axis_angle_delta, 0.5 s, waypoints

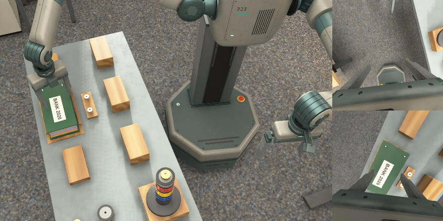R 264 -771 901, 0 0 -100, -53 85 0, 95. L 639 -27 1026, 0 0 -100, 0 -100 0, 128. Base. Camera 1058 -482 1986, -54 10 -84, 12 99 4

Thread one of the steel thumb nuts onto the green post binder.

right position: -2.0 3.7 0.0; rotation: 0.00 0.00 1.00 24.9; gripper: 7.0
left position: 0.0 0.0 0.0; rotation: -0.33 -0.94 -0.11 0.1
base: 0.0 0.0 0.0
